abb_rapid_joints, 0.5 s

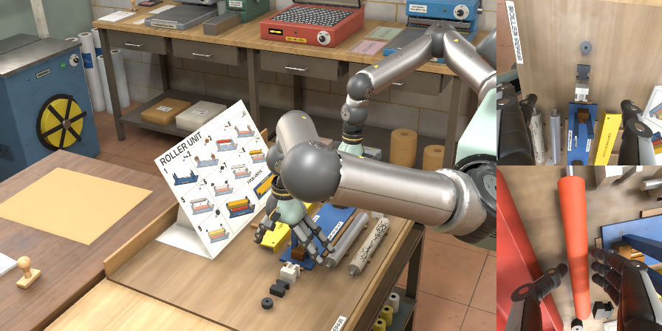R joints 111 44 -119 112 -66 10 72, 496 -211 899, 1 10 -99, 10 99 10, 36, tips 0 -27 144, 23 27 146, 0 27 146, -23 27 146. L joints 126 46 -120 119 -75 19 -21, 467 242 991, 0 0 -100, 100 0 0, 126, tips 0 76 145, 23 -98 133, 0 -74 147, -23 -102 129. Torso joints 699. Base. Camera -54 1201 1825, 47 -73 -49, -86 -51 -5
T_ROB_R: MoveAbsJ [110.5,44.4,-119.0,112.0,-65.8,9.9,71.7], vmax, fine, tool0;
T_ROB_R: g_MoveTo 35.9;
T_ROB_R: Set_thumb [0.0,-27.1,144.0];
T_ROB_R: Set_index [23.0,26.9,146.2];
T_ROB_R: Set_middle [0.0,26.5,146.1];
T_ROB_R: Set_ring [-23.0,26.9,146.2];
T_ROB_L: MoveAbsJ [125.8,46.1,-120.1,118.9,-75.5,19.3,-21.3], vmax, fine, tool0;
T_ROB_L: g_MoveTo 126.1;
T_ROB_L: Set_thumb [0.0,75.8,145.0];
T_ROB_L: Set_index [23.0,-98.3,133.0];
T_ROB_L: Set_middle [0.0,-73.6,147.0];
T_ROB_L: Set_ring [-23.0,-102.2,129.2];
Set_torso [699.3];
Set_base [0.0,0.0,0.0];

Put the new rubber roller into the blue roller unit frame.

T_ROB_R: MoveAbsJ [110.4,44.0,-120.8,111.9,-64.0,9.2,71.8], vmax, fine, tool0;
T_ROB_R: g_MoveTo 39.1;
T_ROB_R: Set_thumb [0.0,-29.4,144.4];
T_ROB_R: Set_index [23.0,28.2,146.5];
T_ROB_R: Set_middle [0.0,27.7,146.3];
T_ROB_R: Set_ring [-23.0,28.2,146.4];
T_ROB_L: Set_thumb [0.0,75.1,145.4];
T_ROB_L: Set_index [23.0,-102.4,128.9];
T_ROB_L: Set_middle [0.0,-73.7,147.1];
T_ROB_L: Set_ring [-23.0,-102.5,128.9];
Set_base [0.1,0.0,0.0];
